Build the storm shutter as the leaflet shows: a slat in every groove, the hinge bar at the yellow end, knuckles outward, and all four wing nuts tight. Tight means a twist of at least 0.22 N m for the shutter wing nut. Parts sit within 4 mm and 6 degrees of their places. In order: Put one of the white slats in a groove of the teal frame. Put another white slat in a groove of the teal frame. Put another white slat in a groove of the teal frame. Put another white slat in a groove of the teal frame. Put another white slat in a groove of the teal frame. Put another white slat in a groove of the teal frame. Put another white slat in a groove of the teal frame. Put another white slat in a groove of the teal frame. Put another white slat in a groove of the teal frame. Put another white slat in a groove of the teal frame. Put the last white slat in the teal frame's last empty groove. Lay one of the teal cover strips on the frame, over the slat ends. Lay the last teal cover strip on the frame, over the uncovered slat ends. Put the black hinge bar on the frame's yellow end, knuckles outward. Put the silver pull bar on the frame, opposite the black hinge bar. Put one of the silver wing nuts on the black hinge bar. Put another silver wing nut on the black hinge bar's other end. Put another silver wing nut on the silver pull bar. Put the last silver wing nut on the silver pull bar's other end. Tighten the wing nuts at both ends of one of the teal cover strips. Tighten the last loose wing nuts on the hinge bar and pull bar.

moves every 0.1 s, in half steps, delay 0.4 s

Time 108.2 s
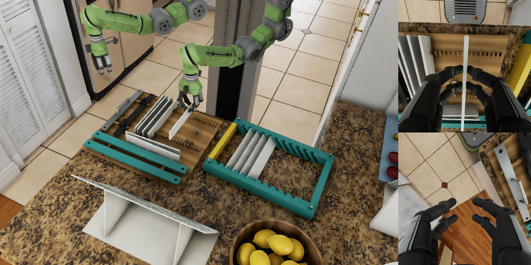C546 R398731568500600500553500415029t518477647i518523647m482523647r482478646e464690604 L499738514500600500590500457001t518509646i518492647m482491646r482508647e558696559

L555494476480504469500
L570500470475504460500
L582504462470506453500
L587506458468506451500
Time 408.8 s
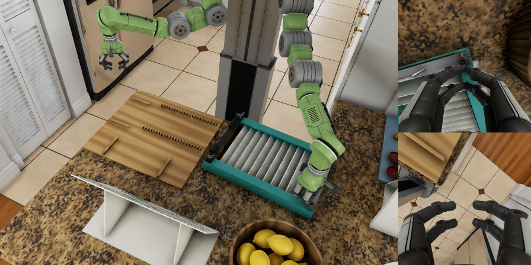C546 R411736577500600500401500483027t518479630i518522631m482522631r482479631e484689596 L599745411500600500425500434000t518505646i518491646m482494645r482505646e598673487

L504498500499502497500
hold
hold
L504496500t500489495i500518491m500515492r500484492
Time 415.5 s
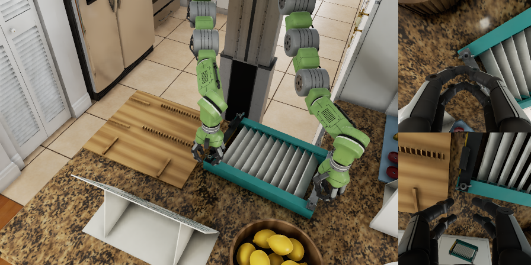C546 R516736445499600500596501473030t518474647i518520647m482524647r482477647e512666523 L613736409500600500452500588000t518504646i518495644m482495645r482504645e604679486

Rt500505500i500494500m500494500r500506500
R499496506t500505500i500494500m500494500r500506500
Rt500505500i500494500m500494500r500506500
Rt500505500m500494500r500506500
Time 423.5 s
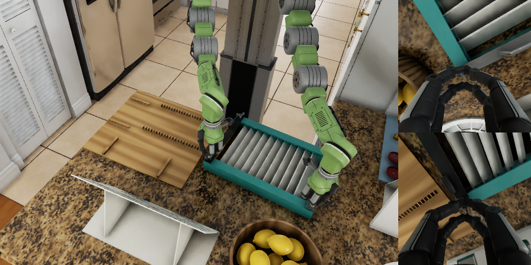C546 R518741455500600501571501430000t518495645i518504646m482505646r482496646e512680533 L605741405500600500573500568000t518504646i518495644m482495645r482504645e600674483

R499512502500410500500 L498512504500410500500
R499514502500452500500 L496512504500452500500
R500510504498526499500 L497510505500524500500
R500504504498584499500e500500500 L500502504498584499500
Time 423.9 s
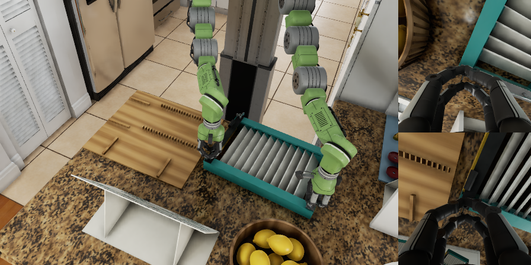C546 R518742455500600500599500511000t518495645i518504646m482505646r482496646e512682533 L605742406500600500493500600000t518504646i518495644m482495645r482504645e600675483

R500500504500608500500 L499500506498608499500
R499500506500612500500 L499500506500612500500
R499500506500612500500 L497498505500614500500
R497500505500612500500e500492496 L498496508500612500500
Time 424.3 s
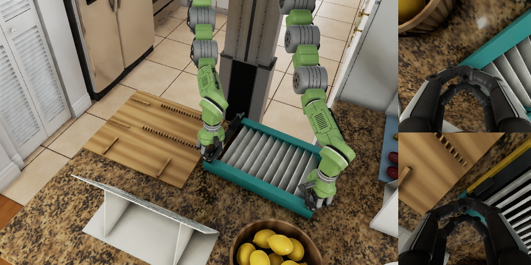C546 R518744455500600500595500530000t518495645i518504646m482505646r482496646e512683533 L605745405500600500473500596000t518504646i518495644m482496645r482504645e600674482

R497500505500614500500 L498496508500612500500
R499498506500612500500 L498498508500612500500
R497498505500612500500 L499498506500614500500
R498498504500612500500 L501498507500612500500
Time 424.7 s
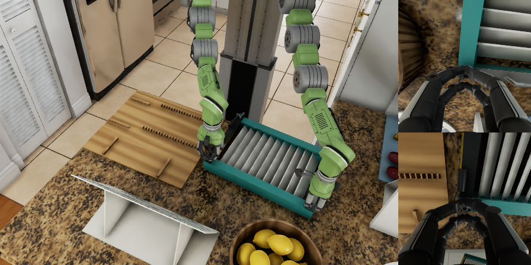C546 R519744455500600500587500451000t518495645i518504646m482505646r482496646e512682533 L605745405500600500552500585000t518504646i518495644m482496645r482504645e600673483

R498498504500612500500e498490495 L501498507500612500500
R496498503500612500500 L502498505498612499500
R496498503500612500500 L500496504498612499500
R498498504498612499500 L500496504500612500500
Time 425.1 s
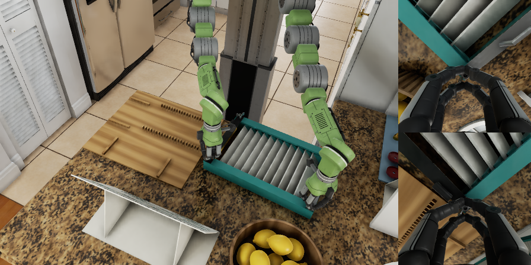C546 R519744456500600501512501401000t518495645i518504646m482505646r482496646e512679533 L605745405499600500600501508000t518504646i518495644m482495645r482504645e600672482

R498498504498612499500 L499498506500612500500e500490496
R498498504500584500500 L499496506498584499500
R498490504500498500500 L497488505498498499500
R498484504500420500500 L499482506500420500500t500469477i500540469m500540467r500459466
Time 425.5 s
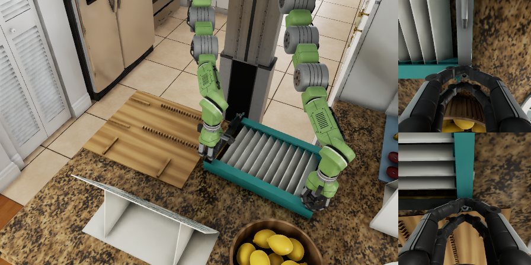C546 R519744455500600501443501418000t518495645i518504646m482505646r482496646e512677532 L605745405500600500579500439000t518504646i518495644m482495645r482504645e601671482

R498482504500384500500t500530479 L499478506500384500500t500470478i500538471m500539469r500460468
R500484504500380500500e500512496 L500482509500380500500t500468476i500540468m500541466r500458465e500494496
R500488504498380499500e500508496 L500488509500380500500e499502497
R500494504498380499500e500510496 L500494509500380500500e499500497
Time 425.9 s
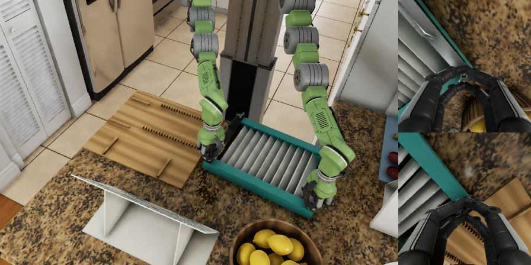C546 R519744455501600501411501454000t518495645i518504646m482505646r482496646e512675533 L605745405500600500543500410000t518504646i518495644m482495645r482504645e600671483

R500498504500380500500 L499496506500380500500
R500498504500382500500 L498496504500382500500
R500498504500382500500 L498498504500382500500
R500498504500380500500 L497498505499380502500
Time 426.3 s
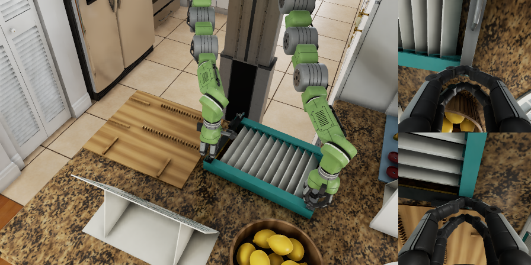C546 R519741455500600500479500402000t518495645i518504646m482505646r482496646e512677533 L605742405500600500597500475000t518504646i518495644m482495645r482504645e600673483

R500498504500380500500 L496498507499380502500
R498500504500380500500 L499498506500380500500
R498504504500382500500 L500500504500382500500
R498508504500388500500 L499506506500388500500
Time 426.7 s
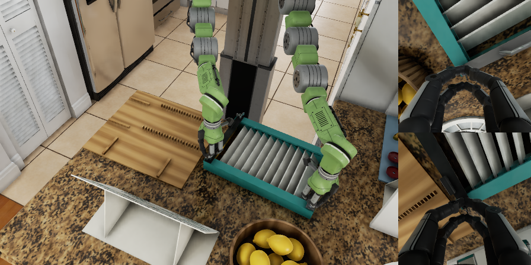C546 R519741455500600500563500422000t518495645i518504646m482505646r482496646e512680533 L605742405500600500580500560000t518504646i518495644m482495645r482504645e600673483

R500512504500408500500 L499512506500408500500
R500514504498450499500 L500512504498450499500
R500508504498524499500 L499508506498524499500
R497502505500586500500e499496497 L498502508500586500500
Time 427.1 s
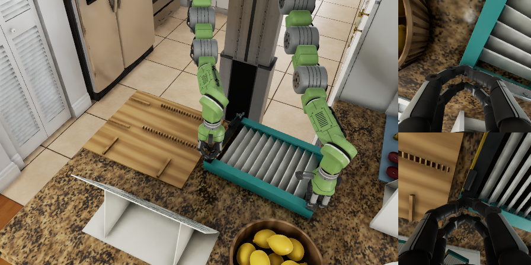C546 R518741455500600500600500500000t518495645i518504646m482505646r482496646e512682533 L605742405500600500504500600000t518504646i518495644m482495645r482504645e600674483

R500498504500610500500 L496500507500610500500
R498500504500612500500 L497498505500612500500
R498500504500612500500 L496498507500612500500
R498500504500612500500 L496498507500612500500
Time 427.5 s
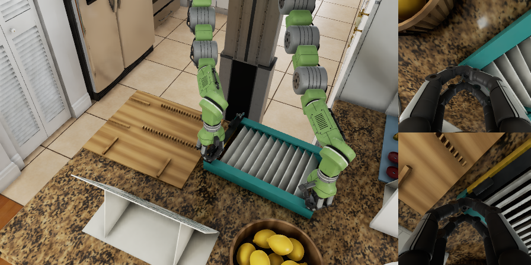C546 R519744455500600500595500531000t518495645i518504646m482505646r482496646e512683533 L606745405500600500473500596000t518504646i518495644m482496645r482504645e601675483

R498502504500612500500e500492496 L496498507500612500500
R499502506500612500500 L498498508500612500500e499494497
R497500505500612500500 L498498508500612500500e499498497
R497500505500612500500 L498498508500612500500
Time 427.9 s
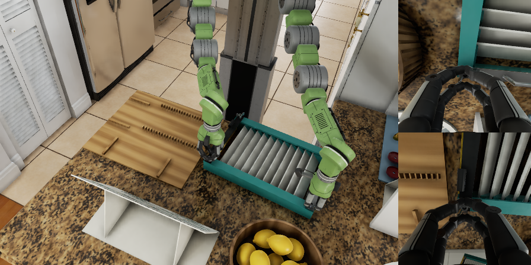C546 R519744455500600500587500451000t518495645i518504646m482505646r482496646e512682533 L605745405500600500552500585000t518504646i518495644m482495645r482504645e600673483

R498498504500614500500 L499498506500612500500
R498498504500612500500 L501498507500612500500
R498498504500612500500e498488495 L501498507498614499500
R498498504500612500500 L501498507498612499500
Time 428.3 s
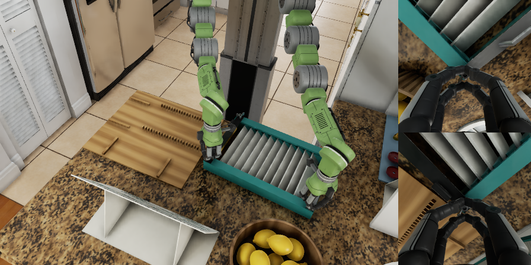C546 R519745455500600500522501403000t518495645i518504646m482505646r482496646e512680533 L605745405499600500598501518000t518504646i518495644m482495645r482504645e600673483

R499498506500612500500 L501496507499612497500
R499498506500598500500 L499496506499598497500
R499498506500556500500 L499496506500556500500
R499498506500518500500 L500496504500518500500
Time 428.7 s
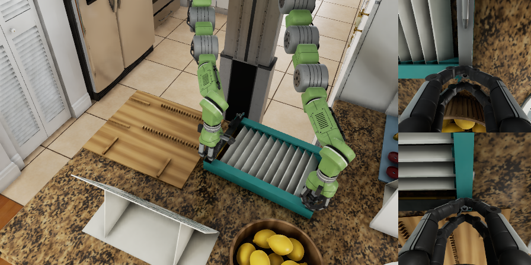C546 R519745455500600501442501418000t518495645i518504646m482505646r482496646e512678532 L605745405499600500579501439000t518503646i518495644m482495645r482504645e600672483

Lt500471480i500537473m500537472r500462471
Lt500474483i500533477m500534476r500466475
R500498504498484499500 L499494506500486500500t500470479i500538471m500539470r500460469
R500492504498440499500 L500488504500440500500t500468476i500540468m500541466r500458465
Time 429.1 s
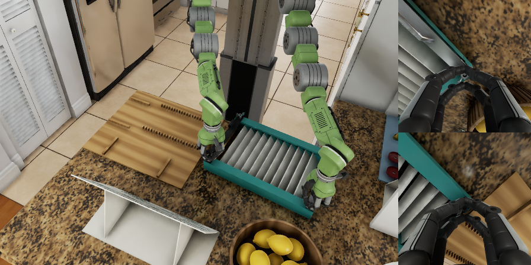C546 R519744455501600501404501472000t518495645i518504646m482505646r482496646e512675532 L605745406500600500525500403000t518504646i518495644m482495645r482504645e600671483

R501484503500400500500 L500482504498400499500t500471480i500537473m500538471r500461470
R501482503500384500500e501508494 L499482506498384499500t500469477i500540469m500540467r500459466e500502500
R501484503498380499500e500506496 L498484508499380502500t501468476i500540468m500541466r500458465e500506500
R498490504500380500500e500510496 L498488508499380502500e501500498
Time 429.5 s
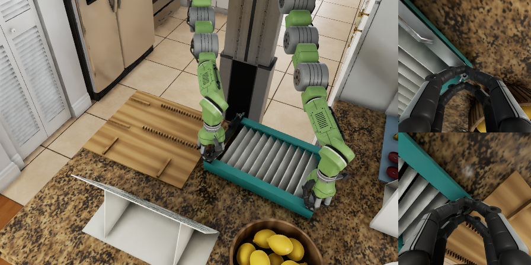C546 R519745455501600501405501468000t518495645i518504646m482505646r482496646e512675533 L605745405500600501528501404000t518504646i518495644m482495645r482504645e600671482

R500494504500380500500 L498494508500380500500
R498496504500380500500 L496496507500382500500
R498500504500380500500 L496496507500382500500
R498498504500380500500 L497496505500380500500
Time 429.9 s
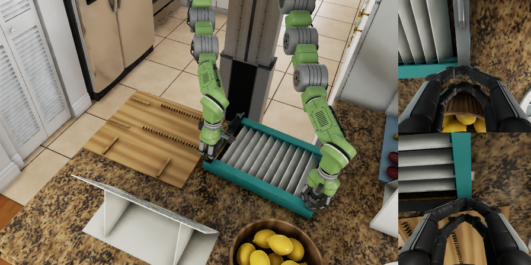C546 R519742455500600500457501410000t518495645i518504646m482505646r482496646e512677533 L605742405500600500589500454000t518504646i518495644m482495645r482504645e600673483

R498498504500380500500 L500496504500380500500
R497498505500380500500 L500498504499380502500
R497500505500380500500 L501500507499380502500
R498504504500380500500 L499502506500380500500
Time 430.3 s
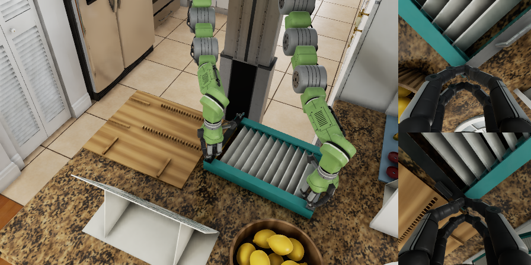C546 R519741455500600501544501410000t518495645i518504646m482505646r482496646e512680533 L605742406500600500592500540000t519504646i518495644m482495645r482504645e600674484

R498508504500388500500 L500506504500386500500
R498512504498410499500 L500512504500410500500
R498514504498452499500 L502514505498452499500
R498510504500524500500 L499508506498524499500
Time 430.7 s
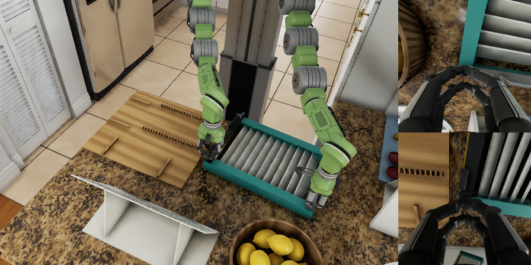C546 R519741455499600500598501478000t518495645i518504646m482505646r482496646e512682533 L605742405500600500526500596000t519504646i518495644m482495645r482504645e600675483

R498502504500584500500 L499502506500584500500
R500500504500610500500 L499496506500608500500
R502500505500614500500 L499496506500612500500
R500498504500612500500e501494498 L497498505500612500500
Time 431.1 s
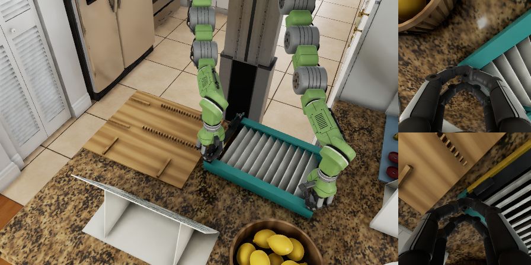C546 R519744455500600500591500540000t518495645i518504646m482505646r482496646e512684533 L605745405500600500464500593000t519504646i518495644m482495645r482504645e600675483

R500498504500612500500 L497500505500614500500
R500498504500612500500 L497498505500614500500
R498498504500612500500 L497498505500612500500
R498498504500612500500 L497498505500612500500
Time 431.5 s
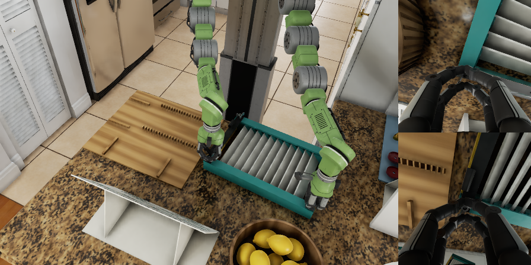C546 R518745455500600500595500470000t518495645i518504646m482505646r482496646e512682532 L606745405500600500533500594000t519504646i518495644m482495645r482504645e600674483

R500498504500612500500e500492496 L497496505500612500500
R500500504500612500500 L499496506500612500500e498494499
R498500504500612500500 L499498506498612499500
R500500504500614500500 L500498504498612499500
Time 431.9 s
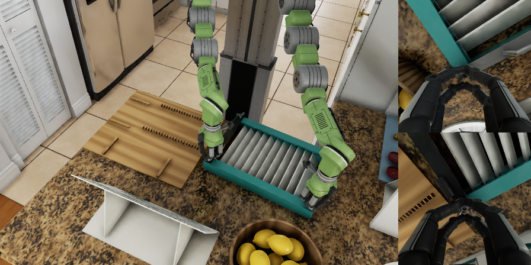C546 R519745455500600501532501405000t518495645i518504646m482505646r482496646e512680532 L605745405500600500596500528000t519504646i518495644m482496645r482504645e600672482

R501498503500612500500 L500498504500612500500
R501498503500612500500 L500498504500612500500
R500496504500584500500 L500496504500584500500t499468477
R500490504500496500500 L499490506498498499500
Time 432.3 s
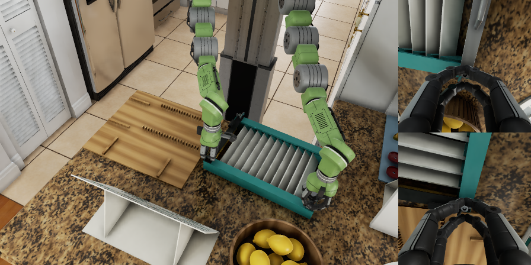C546 R519745455500600501460501408000t518495645i518504646m482505646r482496646e512679532 L605745405500600500590500457000t519503646i518495644m482495645r482504645e600673483

R499486502497418501500 L497482505498418499500
R499482502498386499500 L496482507500384500500
R499484506500380500500e500512496 L499482506500380500500e500494496
R497488505500380500500 L501488507500382500500
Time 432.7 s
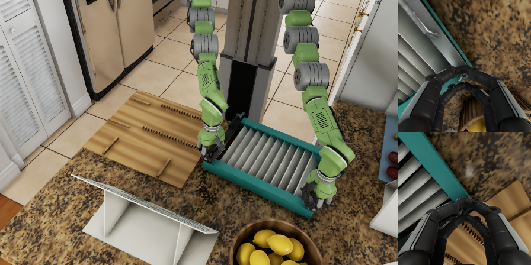C546 R519745455501600501408501461000t518495645i518504646m482505646r482496646e512675532 L605745405500600501536501407000t519503646i518495644m482495645r482504645e601670482

R499496506500380500500 L501492507500380500500
R498496504500382500500 L500494504500380500500
R499498506500380500500 L499498506499380502500
R500496504500380500500 L499496506499380502500
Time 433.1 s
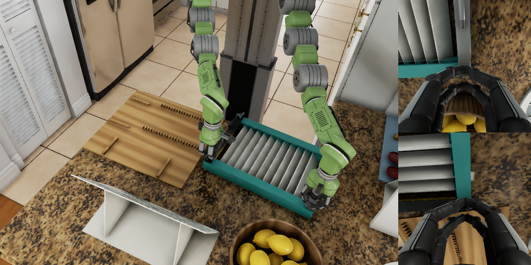C546 R519742455500600500457501410000t518495645i518504646m482505646r482496646e512677533 L605742405500600500589500454000t518504646i518495644m482495645r482504645e600672483

R499498506500380500500 L499496506500380500500
R498498504500380500500 L499498506500380500500
R498502504500380500500 L499500506500380500500
R498504504500382500500 L499504506500382500500
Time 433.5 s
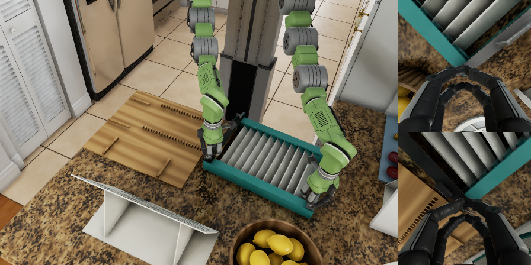C546 R519741455500600500544500410000t518495645i518504646m482505646r482496646e512680533 L605742405500600500591500540000t518504646i518495644m482495645r482504645e600674483

R500508504500388500500 L499506506500390500500
R500512504498410499500 L497512505500410500500
R500514504498452499500 L497514505498450499500
R499510506500524500500 L499506506497524501500
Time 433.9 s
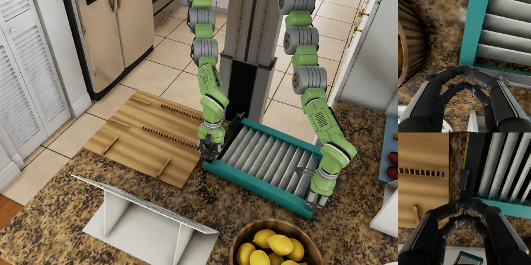C546 R519742455499600500598501478000t518495645i518504646m482505646r482496646e512682533 L605742405500600500525500597000t518504646i518495644m482495645r482504645e600675483

R500502504500584500500 L500504509500586500500
R498500504500610500500e499492497 L499502506500610500500
R498500504500612500500 L497500505500614500500
R498500504500612500500 L497500505500614500500
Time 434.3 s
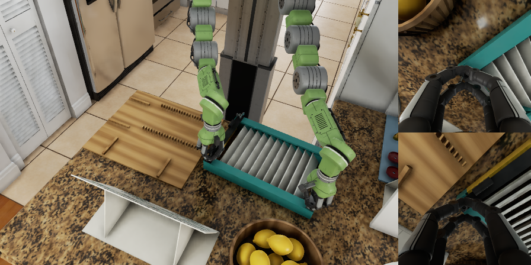C546 R519744455500600500592500540000t518495645i518504646m482505646r482496646e512684533 L605745405500600500463500593000t518504646i518495644m482496645r482505645e600674483

R496500504500612500500 L499500506500614500500
R496500504500612500500e497492496 L498498508500612500500
R498500504500614500500 L498498508500612500500
R499498502500614500500 L499498506500612500500
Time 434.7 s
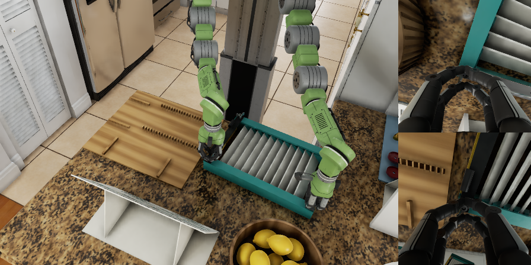C546 R519745455500600500596500471000t518495645i518504646m482505646r482496646e512683533 L605745405500600500533500594000t518504646i518495644m482496645r482504645e600674483

R498498504500612500500 L501498507500612500500
R500498504498612499500e499492497 L501498507498612499500e499496497
R500498504498612499500 L499498506498612499500e499498497
R500500504500612500500 L499498506500612500500
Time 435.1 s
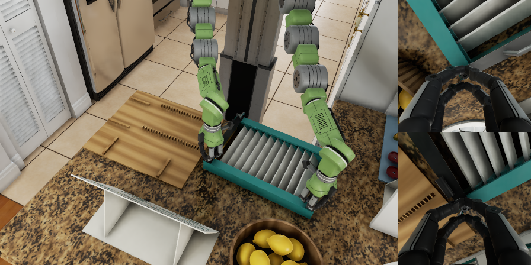C546 R519745455499600501542501409000t518495645i518504646m482505646r482496646e512681533 L605746405500600500593500538000t518504646i518495644m482496645r482504645e600673483

R500500504500612500500 L499498506500614500500
R500500504500612500500 L499498506500612500500
R498498504500598500500 L499498506498598499500
R498498504500558500500e500494496 L500498504498558499500
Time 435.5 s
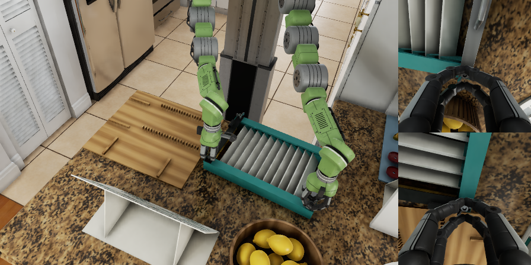C546 R519745455500600500461501408000t518495645i518504646m482505646r482496646e512679533 L605746405500600500590500457000t518503646i518495644m482496645r482504645e600672483

hold
hold
L499496506
hold
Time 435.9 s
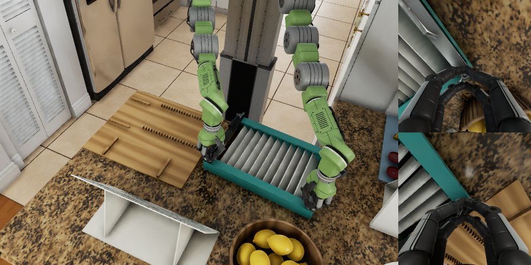C546 R519745455501600501407501464000t518495645i518504646m482505646r482496646e512676532 L605746405500600500532500405000t518503646i518495644m482496645r482504645e600671482

Lt501471480i500537473m500537472r500462471
Lt501477485i500530481m500531480r500469479
Lt500482490i500522488m500523487r500476486
R497498505 Lt500482490
